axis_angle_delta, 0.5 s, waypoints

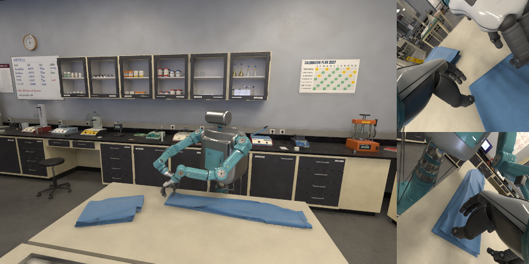R 437 -153 78, -3 7 -100, -49 87 8, 44, tips 15 18 124, 21 76 125, 4 76 125. L 540 -74 76, -3 5 -100, -59 80 6, 44, tips 15 -17 124, 21 -76 125, 4 -76 125. Base. Camera 1293 959 778, -70 -69 -18, -70 71 1

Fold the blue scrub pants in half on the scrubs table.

right position: -0.1 -1.2 -5.2; rotation: 0.33 0.41 0.85 1.7; gripper: 4.4; thumb: 0.0 0.0 0.0
left position: 0.1 -1.9 -5.0; rotation: 0.64 0.23 -0.73 0.4; gripper: 4.4; thumb: 0.0 0.0 0.0; middle: 0.0 0.0 0.0
base: 0.0 0.0 0.0
